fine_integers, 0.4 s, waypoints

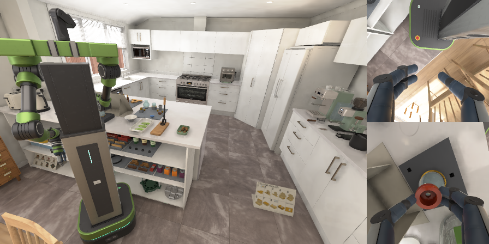R 621 -90 1044, 8 -15 -99, -46 87 -17, 41, tips 0 -29 144, 12 30 146, -12 29 146. L 37 220 834, 0 0 -100, -100 0 0, 40, tips 0 29 145, 12 -28 146, -12 -28 146. Base. Camera -1209 -162 1675, 79 -43 -44, -45 -89 4
62145,-9014,104407,-7506,29966,-2492,4110,0,-2866,14426,1152,2967,14632,-1152,2942,14639,3724,21985,83407,-22239,22183,53,3959,0,2881,14504,1152,-2788,14640,-1151,-2788,14640,0,0,0

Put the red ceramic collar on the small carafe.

62207,-9197,104054,-7634,30461,-22,2613,0,-47,13418,1151,297,13747,-1152,257,13737,3687,21942,83418,-22228,22172,65,3892,0,2906,14509,1151,-2730,14655,-1151,-2730,14655,-9,-15,0
